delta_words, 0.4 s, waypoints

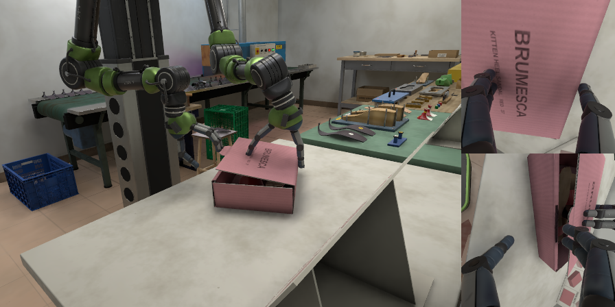R -84 319 878, 60 79 -15, 76 -62 -19, 78, tips 0 -48 146, 12 47 147, -12 46 147. L 115 315 834, -21 98 6, 95 22 -23, 126, tips 0 75 146, 12 -74 147, -12 -74 146. Base. Camera 1213, -1 34 94, 100 4 0

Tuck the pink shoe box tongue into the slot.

R right 7 down 7 near 3 tipaway 0 open 1t500500500i500502499m500501499 L down 4 tipright 1t500499500i500500499m500501501 B500500500
